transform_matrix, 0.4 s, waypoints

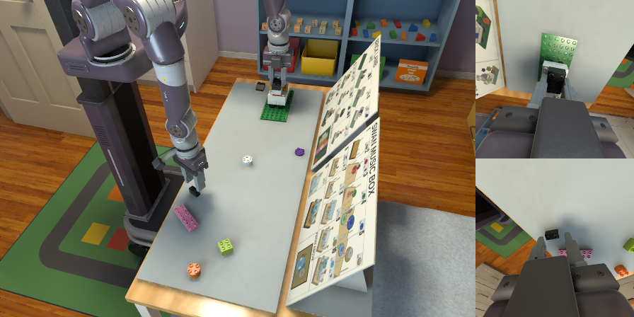R 301 -316 67, 1 0 -100, 89 -46 0, 40. L 448 145 131, -1 0 -100, -100 -4 1, 31. Base. Camera 674 -967 873, -24 67 -70, 96 28 -6
right matrix: 0.461 0.887 0.007 0.301 0.887 -0.462 0.004 -0.316 0.006 0.004 -1.000 0.067; gripper: 0.040
left matrix: 0.035 -0.999 -0.013 0.448 -0.999 -0.035 0.001 0.145 -0.002 0.012 -1.000 0.131; gripper: 0.031
base: 0.000 0.000 0.000

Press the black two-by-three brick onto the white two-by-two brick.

right matrix: 0.463 0.887 0.009 0.301 0.887 -0.463 0.006 -0.317 0.009 0.006 -1.000 0.067
left matrix: 0.045 -0.999 -0.008 0.447 -0.999 -0.045 0.000 0.144 0.000 0.008 -1.000 0.126; gripper: 0.000
base: 0.000 0.001 0.000
